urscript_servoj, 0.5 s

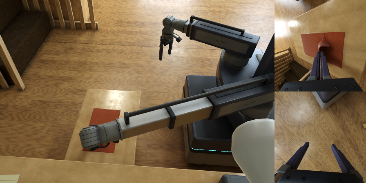R joints 28 5 5 0 -90 12, 414 -363 304, 0 0 -100, 64 77 1, 80. L joints 23 143 158 36 -100 -19, 710 303 353, 7 -61 -79, 0 79 -61, 2. Torso joints 53. Camera 508 859 1186, 5 -70 -71, -100 -8 0
servoj([0.4897, 0.005, 0.005, 0.0048, -1.5676, 0.2099]) # right
rq_move(0) # right
servoj([0.4060, 0.143, 0.158, 0.6339, -1.7504, -0.3275]) # left
rq_move(249) # left
set_torso([0.053])

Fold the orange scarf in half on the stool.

servoj([0.4092, 0.143, 0.159, 0.6453, -1.7556, -0.3280]) # left
rq_move(255) # left
set_torso([0.047])
